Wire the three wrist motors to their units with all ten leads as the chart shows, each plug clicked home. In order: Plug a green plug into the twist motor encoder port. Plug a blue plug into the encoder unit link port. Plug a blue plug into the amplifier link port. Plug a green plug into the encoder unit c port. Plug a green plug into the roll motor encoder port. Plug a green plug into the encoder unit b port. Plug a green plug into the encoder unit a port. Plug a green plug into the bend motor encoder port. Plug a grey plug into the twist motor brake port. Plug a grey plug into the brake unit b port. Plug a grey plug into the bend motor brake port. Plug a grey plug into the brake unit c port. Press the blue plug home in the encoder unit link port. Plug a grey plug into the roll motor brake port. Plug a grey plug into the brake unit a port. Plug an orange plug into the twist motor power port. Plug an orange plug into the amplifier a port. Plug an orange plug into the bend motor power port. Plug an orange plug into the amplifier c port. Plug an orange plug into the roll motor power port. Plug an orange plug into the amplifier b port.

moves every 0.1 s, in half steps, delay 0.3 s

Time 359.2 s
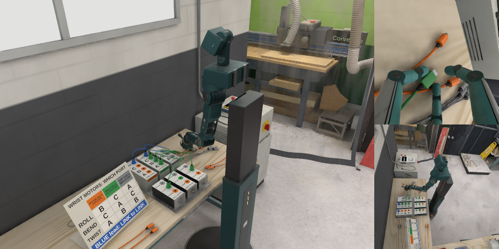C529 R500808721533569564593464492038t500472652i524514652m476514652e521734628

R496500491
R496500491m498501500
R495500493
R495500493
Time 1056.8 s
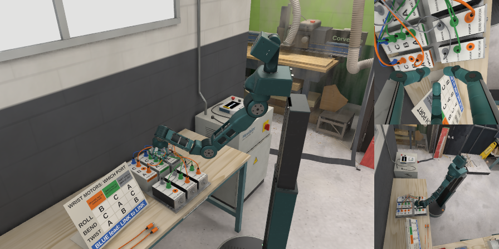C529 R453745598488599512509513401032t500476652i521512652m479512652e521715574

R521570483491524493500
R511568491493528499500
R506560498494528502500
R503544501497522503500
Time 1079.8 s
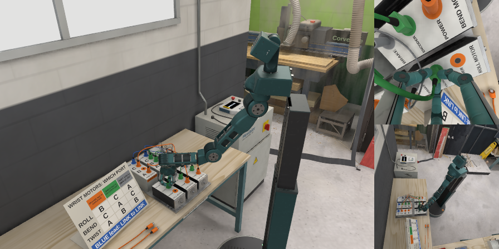C529 R463787589497600503482502402016t500481652i509505651m483510652e527720572

Rt499519490i486490491m520483486
Rt499519490i486490491m520483485
Rt499519490i486490491m520483485
Rt499519490i486490491m520483485
Rt499519490i487490491m520483485
Rt499519490i487491492m520483486
Rt499519490i487491492m520483486
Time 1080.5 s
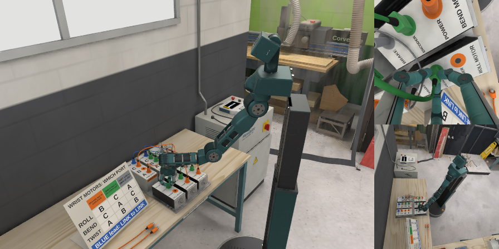C529 R463787589496600503482503402016t500481652i509505651m483510652e527720572

R502504499t499519490i487491492m520482486
Rt500511495i492495496m512490493
Rt500501500i499499500m501499500
Rt500499500i501500500m499500500
Rt500499500i501501500m499501500
Rt500499499i502501499m499501499
Rt500498500i502501500m498501500
Rt500497500i503502500m498501500
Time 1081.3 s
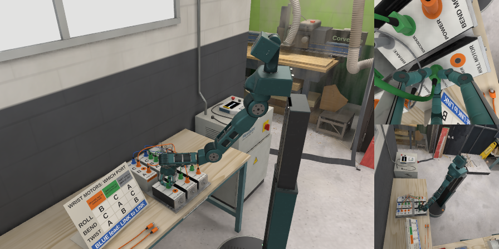C529 R463787589496600503482502402019t500479653i510506652m482511652e527720572

Ri502501500
Rt500499500i503502500
Rt500501500i507504501m501500500
R502498499i507504501m500500501
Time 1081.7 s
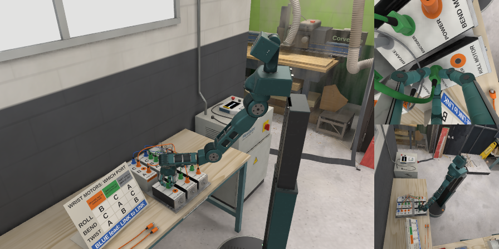C529 R463788589496600503482502402024t500477652i512507651m480512652e527720572

R502492499t500500501
R501486502t500499500
R501484502
R500484500m500500499
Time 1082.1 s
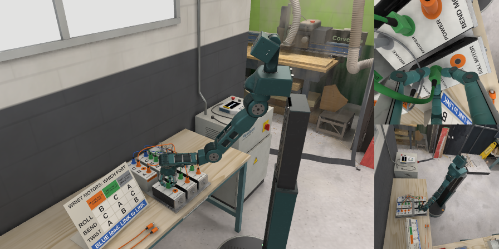C529 R463787589496600503482502402029t500476652i518510652m480512652e528720572

R498480501
R498476501i501500500
R498474501
R496476502
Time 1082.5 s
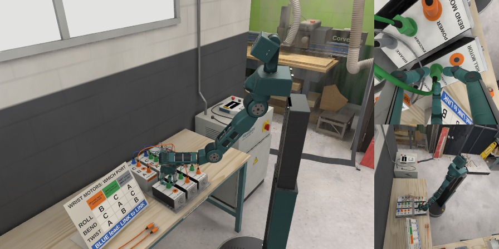C529 R464784589496600503482502402031t500476652i520512652m479512653e528721572

R496474502
R496472502500498500500
R497466497503496501500
R496462495504494505500
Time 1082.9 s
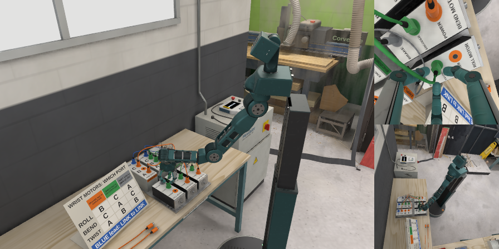C529 R463779589496600503482502402032t500475652i521512652m479512652e528721572

R495460493504492505500
R492464492505490507500
R489470489506486508500
R488476488506484510500
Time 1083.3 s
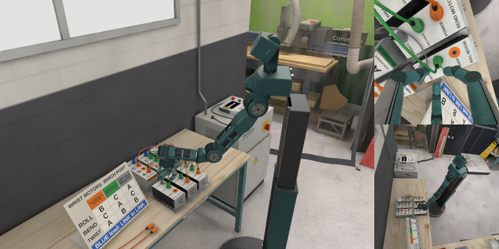C529 R462772589494600505484504401032t500475652i521512652m479512652e528721571

R488478488507482512500
R489478489510484513500
R489476489510484513500
R492480490506486510500
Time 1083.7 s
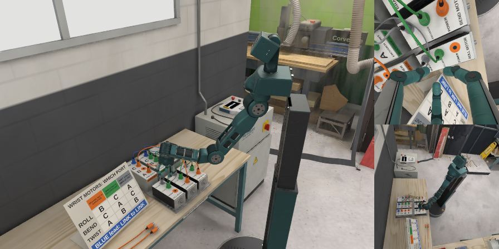C529 R460765587488599508493507400032t500475652i521512652m479512652e530722570

R496490495
R497498499
hold
hold
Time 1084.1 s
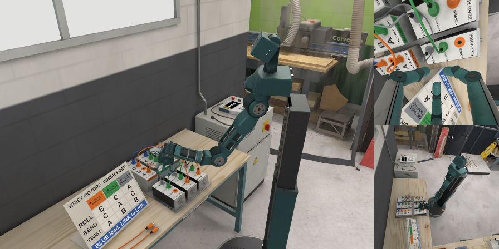C529 R458761585478597512504513401032t500475652i521512652m479512652e534725568

hold
hold
hold
R500502500
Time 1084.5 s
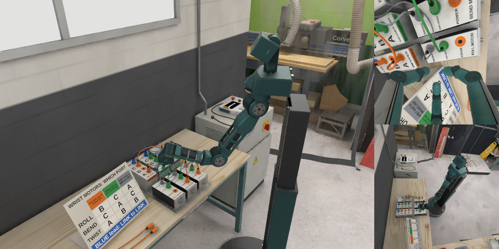C529 R457761584478597511505513401032t500475652i521512652m479512652e534725568

hold
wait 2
R504508505496506495500
R508518510494514490500
R508522514493516488500
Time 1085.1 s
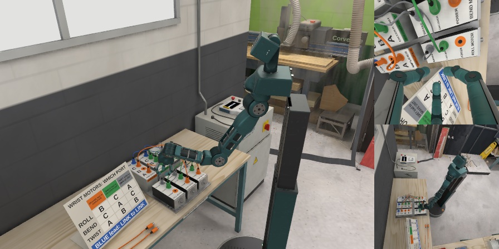C529 R457761584478597511505513401032t500475652i521512652m479512652e534725568

R510524513493516488500
R510522513491518489500
R510520513491516489500
R508522510494512490500
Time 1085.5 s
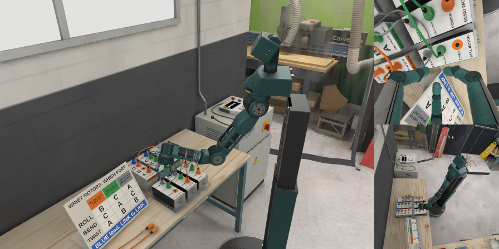C529 R459765586485598509497509400032t500475652i521512652m479512652e532723569

R506524504495508493500
R505526502498506494500
R503526503498506496500
R502526504497506497500
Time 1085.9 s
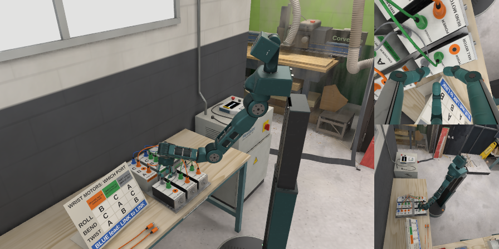C529 R461769588494600505486504401032t500475652i521512652m479512652e528721571

R503526503497504497500
R503524501
R503522501
R503522501
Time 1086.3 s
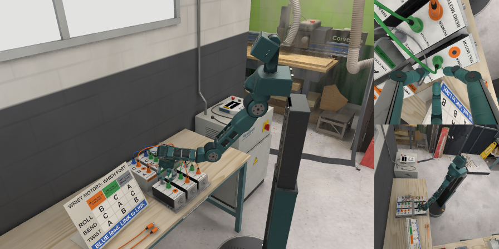C529 R462775589497600503482502402032t500475652i521512652m479512652e527720572

R502524499
R502524499500502500500
R502522499
R502516499
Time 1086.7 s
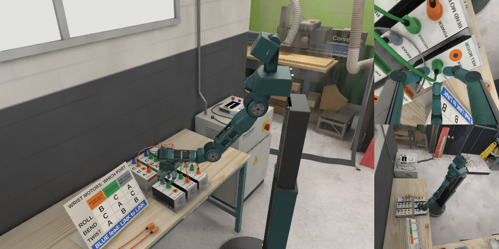C529 R462780589497600502482502402032t500475652i521512652m479512652e527720572

R502512499
R502510499
R501510502
R500510500
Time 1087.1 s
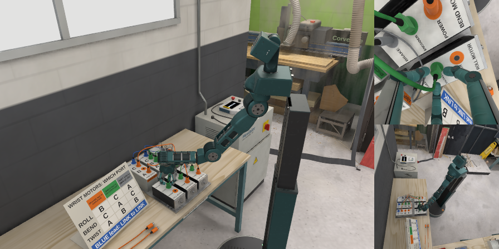C529 R463784589497600502481502402032t500475652i521512652m479512652e527720572

R500508500
hold
R500502500
hold
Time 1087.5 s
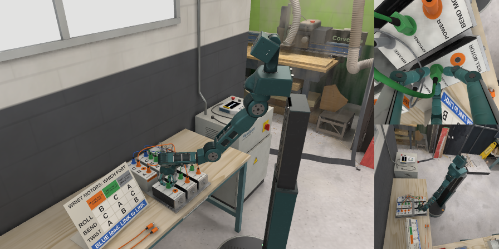C529 R463787589497600502481502402032t500475652i521512652m479512652e526720572

hold
R502500499t500502500i498499500m502499500
R504500498t500504500i496498500m504498500
Rt500504500
Rt500504500i496498500m504498500
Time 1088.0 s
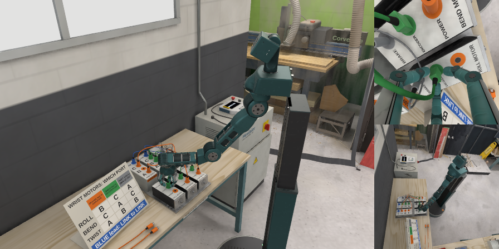C529 R463787589497600502481502402032t500475652i521512652m479512652e526719572

Rt500499500i496498500m499500500
Rt500499500i496498500
Ri496498500
Ri496498500
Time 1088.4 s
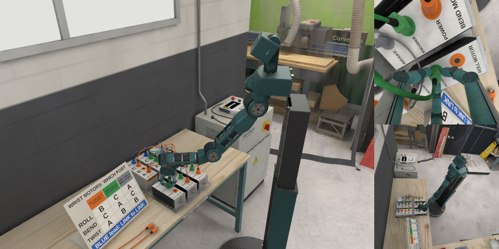C529 R463787589497600502481502402025t500479653i517510652m482511653e527720572

Ri496497500
Ri496497500
Rt500507497i493496495m508495496
Rt500515494i485491490m517490491
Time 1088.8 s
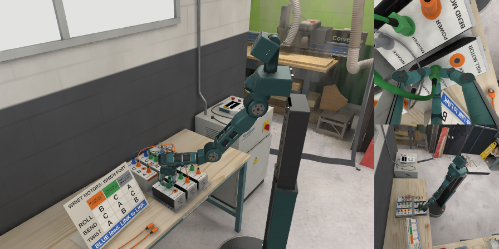C529 R463787589497600502481502402023t500477653i512507653m481511652e527720572

hold
hold
hold
Rm516491492
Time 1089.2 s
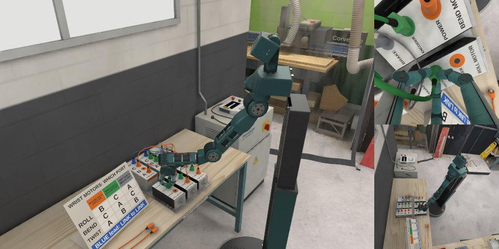C529 R463787589497600502481502402016t500480652i509505651m483510651e527720572

R500500500t500513494
Ri486492491
R500502500t500514494m517491491
R502504499m517490491
Rt500514493
R502504499t500516492i484491489m520489489
R502506499t500517491i482490487m521488487
Ri482490488
Ri483490488
Rm521488488
hold
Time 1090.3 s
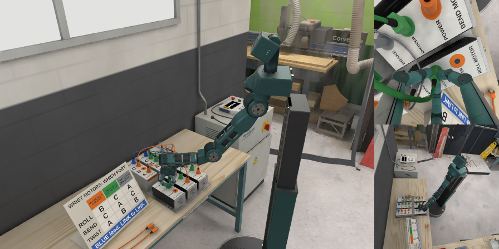C529 R464787589497600503481502402015t500481652i508505650m483510651e527720572

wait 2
R502506499
R504508498
hold
R504510498
hold
R504510500
R504512500t500517492i484491490
R504512498
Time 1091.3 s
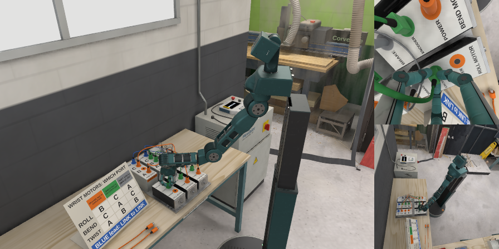C529 R464788589496600503481502402015t500481651i508504650m483510651e527720572

R506512498
hold
hold
hold
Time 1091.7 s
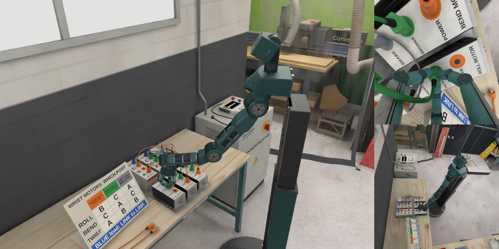C529 R464788589496600503481502402015t500481651i508505650m483510651e527720572

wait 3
R504510500
R503508501t500513494i488493493m517491491
Rt500505499i496498498m506497498
Rt500499500i501500500m499500500
Rt500499500
Rt500498500i502501500m499501500
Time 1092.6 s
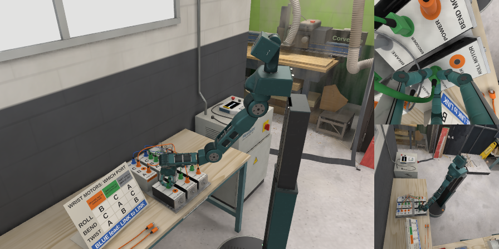C529 R464788589496600503481502402016t500481651i508505651m483510651e527720572

Rt500498500i502501500m499501500
Rt500497500i503502500m498501500
Rt500499500i502501500
Rt500501499
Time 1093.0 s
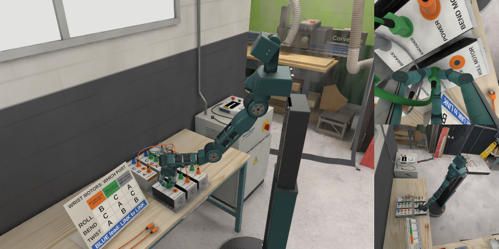C529 R464789589497600502481502402020t500478652i510505651m481511652e527720572

hold
R500498500
R498492501t500501500
R498488501
R498484501i501500500
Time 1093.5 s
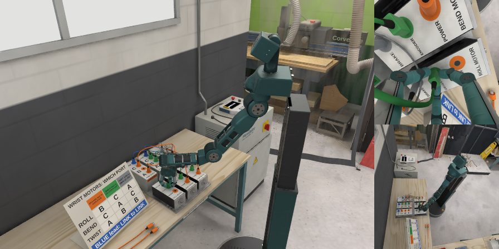C529 R464789589497600502481502402023t500478651i512507651m479512652e527720572

R500484500t500499501i507504501m501500500
R498482501t500498501i508505501
R496478502t500498501m500500501
R496474502i504503501
